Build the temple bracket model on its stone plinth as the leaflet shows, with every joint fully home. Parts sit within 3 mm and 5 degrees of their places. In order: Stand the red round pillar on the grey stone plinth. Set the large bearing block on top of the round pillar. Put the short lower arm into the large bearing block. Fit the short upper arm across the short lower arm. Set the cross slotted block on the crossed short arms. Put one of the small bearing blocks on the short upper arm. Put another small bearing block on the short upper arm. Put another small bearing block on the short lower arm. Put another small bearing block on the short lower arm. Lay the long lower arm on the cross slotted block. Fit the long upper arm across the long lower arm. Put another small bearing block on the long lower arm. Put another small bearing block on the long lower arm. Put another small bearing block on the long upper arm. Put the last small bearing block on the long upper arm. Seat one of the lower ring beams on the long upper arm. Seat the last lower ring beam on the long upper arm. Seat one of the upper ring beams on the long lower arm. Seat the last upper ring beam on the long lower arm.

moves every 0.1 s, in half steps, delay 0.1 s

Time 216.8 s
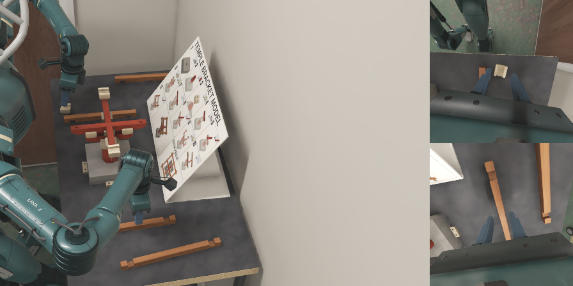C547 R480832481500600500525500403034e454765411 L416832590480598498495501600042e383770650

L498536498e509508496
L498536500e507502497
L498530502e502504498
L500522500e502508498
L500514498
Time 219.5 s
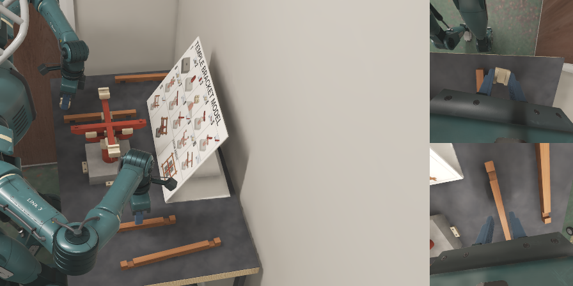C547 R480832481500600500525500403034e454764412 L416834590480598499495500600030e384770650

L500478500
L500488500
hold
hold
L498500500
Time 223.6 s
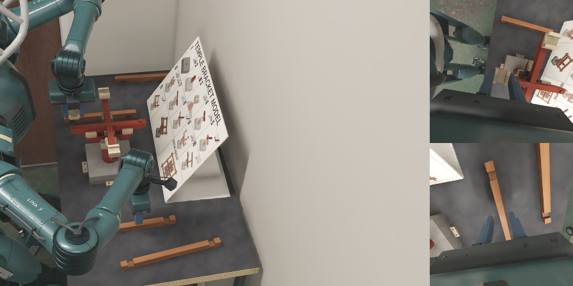C547 R480832481500600500525500403034e454764411 L434793535495598520597500523030e437737599

L509516471
L506516473
hold
L501502496
L502500500
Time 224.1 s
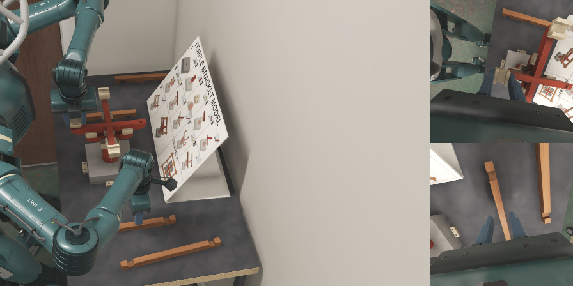C547 R480832481500600500525500403034e454764412 L435796530495598520597500523030e439738594

hold
L500502500
L500506500
L500508500
L500506500
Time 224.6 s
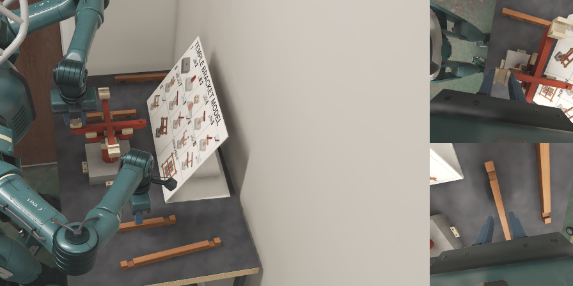C547 R480832481500600500525500403034e454764412 L435797530495598520597500523030e439738594

hold
hold
hold
L500502500
L500506500
L500506500
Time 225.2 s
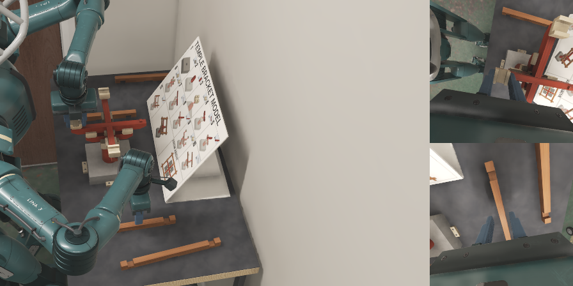C547 R480832481500600500525500403034e454764412 L435798530495598520597500523030e439739594

L500504500
hold
hold
L500500500500500500514
L500500500500500500511
hold
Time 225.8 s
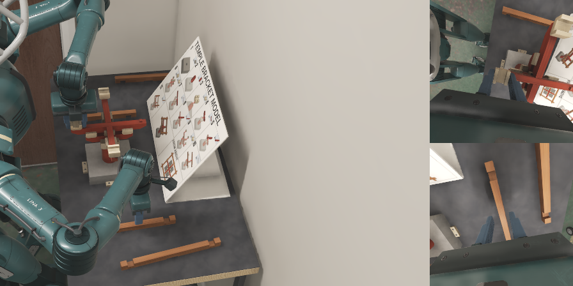C547 R480832481500600500525500403034e454764411 L435799530495598520597500523036e439739594

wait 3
L500498500
L502488500
L502474502
L494466515497500497500
L488464534495498495500
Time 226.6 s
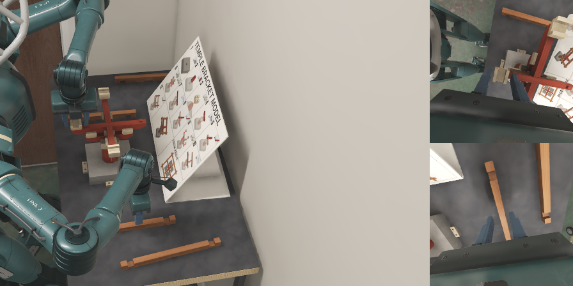C547 R480832481500600500525500403034e454764411 L436796530495598520597500523041e439738594

L485476564491498494500
L488490590487498493500
L495504603486498491500
L499508604486498491500
L505512604486498491500
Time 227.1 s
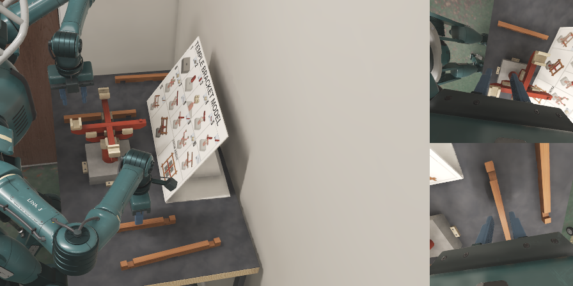C547 R480832481500600500525500403034e454764411 L433791548502599510597496524041e428739617

L513512606486498489500
L521514607486498489500
L529516607486498489500
L540520602488498489500
L550524596488496489500
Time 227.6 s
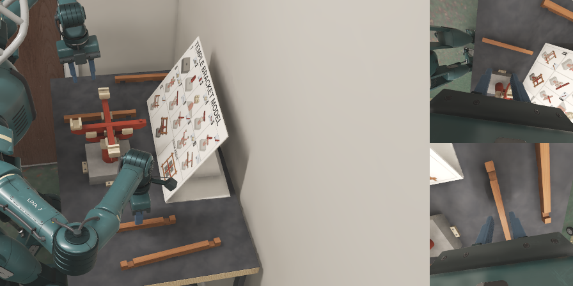C547 R480832481500600500525500403034e454764411 L436795575511599497596490527041e400754644

L558526587486496489500
L563526582486498489500
L569528577486498489500
L572530572486498489500
L577534567487498487500e487510501
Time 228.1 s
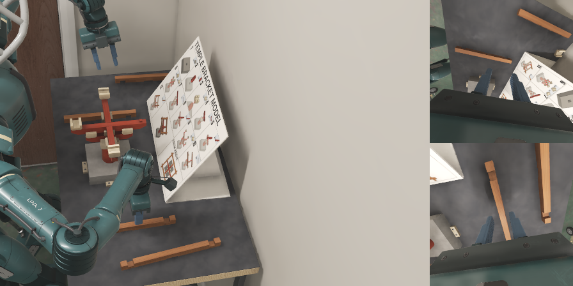C547 R480832481500600500525500403034e454764411 L451801598521597485594484531041e380763651

L583536566487498487500
L589536561487496487500
L592536554486496489500
L598532545487498487500
L602530540487498487500
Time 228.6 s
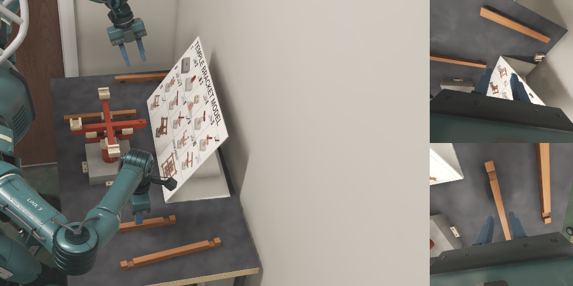C547 R480832481500600500525500403034e454764411 L472810615531591474591479535041e383766651

L605534532487498487500
L609538525487496487500
L607540516487496487500e581524467
L600538511487498487500
L585534503488498489500
